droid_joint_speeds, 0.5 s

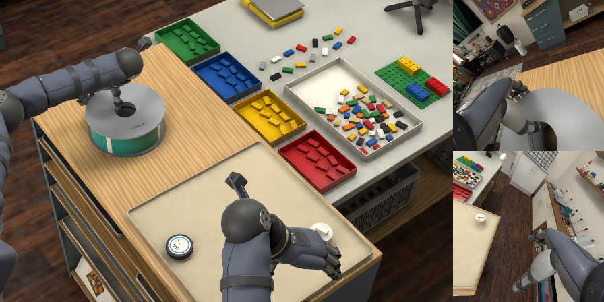R joints 102 13 -74 83 -115 96 -115, 596 4 1167, 0 0 -100, 100 0 0, 96, tips 15 -12 123, 21 106 124, 4 106 125, -13 107 122, -28 104 102. L joints 68 78 -71 61 52 -99 117, 389 753 935, 4 7 -100, 69 -72 -2, 65, tips 15 -6 125, 20 -87 126, 4 -86 125, -12 -85 122, -28 -84 109. Torso joints 679. Camera 250 -602 2218, 22 63 -74, 95 -30 3

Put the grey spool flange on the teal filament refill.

[0.00, 0.00, 0.00, 0.00, 0.00, 0.00, 0.00, 0.00, 0.000, 0.000, 0.000, 0.000, 0.000, 0.000, 0.000, 0.000, 0.000, 0.000, 0.000, 0.000, 0.000, 0.000, 0.000, -0.06, 0.12, 0.00, 0.14, -0.04, 0.41, -0.47, 0.47, 0.000, 0.000, 0.000, 0.000, 0.000, 0.000, 0.000, 0.000, 0.000, 0.000, 0.000, 0.000, 0.000, 0.000, 0.000, 0.000]
